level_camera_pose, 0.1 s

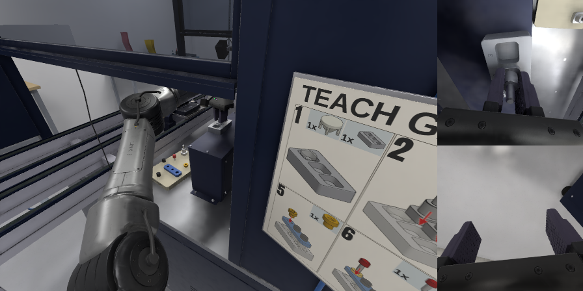R 72 748 -213, 0 100 0, -9 0 100, 94. L 9 337 731, 0 100 0, -68 0 73, 18. Base. Head 85 33. Camera 1376, 0 54 84, 100 0 0
R518687197500600500491500600094 L502584433500600500432500573018 B500500500 E500500

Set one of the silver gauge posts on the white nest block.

L502585433500600500432500573000
